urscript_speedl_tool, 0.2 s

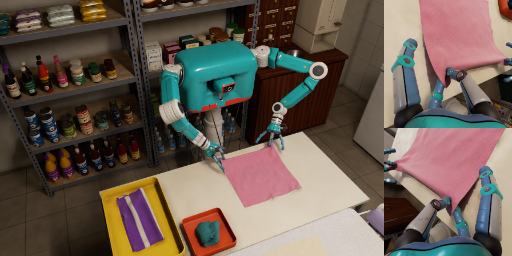R 144 1259 1229, 71 69 -9, -69 72 4, 0, tips 0 1 123, 76 0 122, 0 9 126, -83 0 119. L 417 1258 1329, -29 71 -65, -29 -71 -64, 0, tips 0 2 124, 75 0 122, 0 -7 128, -76 0 122. Base. Camera 1307, -1 64 76, 100 2 0

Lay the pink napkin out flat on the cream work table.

speedl(in_tool([-0.005, 0.001, 0.000, 0.00, 0.00, 0.00]), a=5) # right
rq_move(255) # right
set_thumb([0.000, 0.000, 0.000]) # right
set_index([0.000, 0.000, 0.000]) # right
set_middle([0.000, 0.000, 0.000]) # right
set_ring([0.000, 0.000, 0.000]) # right
speedl(in_tool([-0.003, -0.006, 0.002, 0.00, 0.00, 0.00]), a=5) # left
rq_move(255) # left
set_thumb([0.000, 0.000, 0.000]) # left
set_index([0.000, 0.000, 0.000]) # left
set_middle([0.000, 0.000, 0.000]) # left
set_ring([0.000, 0.000, 0.000]) # left
set_base([0.000, 0.000, 0.00])
